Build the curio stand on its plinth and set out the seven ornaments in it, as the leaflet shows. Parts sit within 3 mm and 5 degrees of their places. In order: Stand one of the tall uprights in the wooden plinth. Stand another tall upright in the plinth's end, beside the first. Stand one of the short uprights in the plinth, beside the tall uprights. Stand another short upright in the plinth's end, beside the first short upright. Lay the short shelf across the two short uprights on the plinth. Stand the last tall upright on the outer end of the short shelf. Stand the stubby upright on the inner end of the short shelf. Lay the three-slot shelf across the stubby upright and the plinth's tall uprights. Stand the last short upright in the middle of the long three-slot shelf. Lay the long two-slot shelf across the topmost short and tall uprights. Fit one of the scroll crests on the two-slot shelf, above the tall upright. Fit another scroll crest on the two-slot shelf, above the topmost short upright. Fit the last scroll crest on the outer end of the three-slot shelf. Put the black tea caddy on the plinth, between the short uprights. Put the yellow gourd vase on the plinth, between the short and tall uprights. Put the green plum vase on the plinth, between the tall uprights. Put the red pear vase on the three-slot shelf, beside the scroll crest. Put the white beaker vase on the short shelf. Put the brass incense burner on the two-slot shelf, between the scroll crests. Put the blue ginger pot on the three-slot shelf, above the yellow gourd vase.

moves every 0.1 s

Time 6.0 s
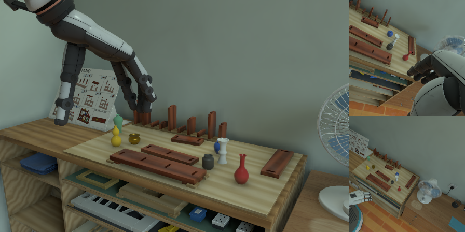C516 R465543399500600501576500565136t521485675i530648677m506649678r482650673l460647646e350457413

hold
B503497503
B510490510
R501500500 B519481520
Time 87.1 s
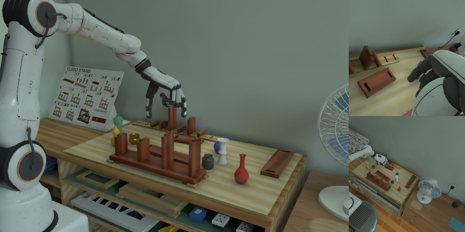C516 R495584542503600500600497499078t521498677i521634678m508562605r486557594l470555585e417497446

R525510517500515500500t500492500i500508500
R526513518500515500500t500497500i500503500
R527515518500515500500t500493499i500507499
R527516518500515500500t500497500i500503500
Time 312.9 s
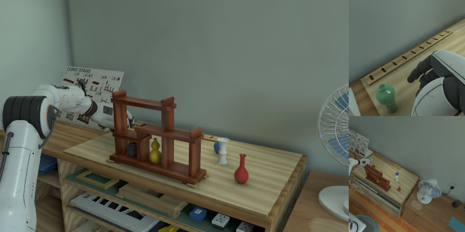C516 R438608575497570571600500505067t521507677i522630678m509562606r486557594l470555585e417554422

R499504509t500510500i500490500
R500503509t500509500i500490500
R500503509t500509500i500490500
R501502510t500509500i500489500
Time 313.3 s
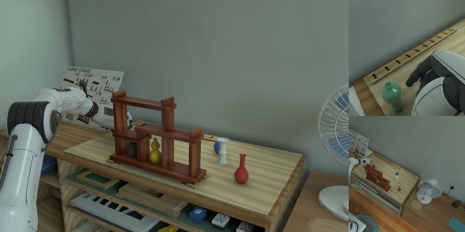C516 R438610580497571571600500505048t521519677i522616678m509562606r486557594l470555585e417559426

R500502510t500509500i500489500
R500501509t500509500i500488500
R499500507t500508500i500494500
R500499504t500503500i500495500
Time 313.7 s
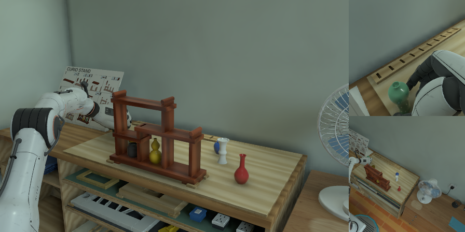C516 R438611584497571571600500505031t521530677i522603679m509562606r486557594l470555585e417564430

R500498502t500500499i500497499
Rt500503499i500492499m500500498r500500498l501501499
Rt500502500i499499500m500501500r500500499l501500500
Rt500503500i500498500m500500499
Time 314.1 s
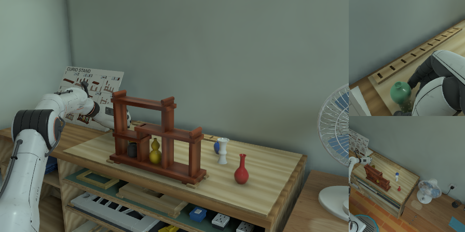C516 R437611585497570571600500505026t521533676i522599678m509562604r486557593l470555584e417564431

Rt500500501i499502500m500500501r500500501
hold
Rt500499500m500500501
hold
R501498498
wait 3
Rt500503500i500497500
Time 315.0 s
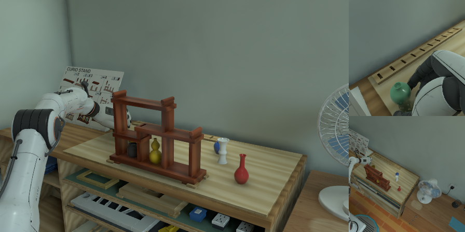C516 R438611585497570571600500505027t521533677i521600678m509562605r486557594l470555585e417564431

Rt500505500i500495500
Rt500505500i500495500
Rt500504500i500495500
Rt500504500i500495500
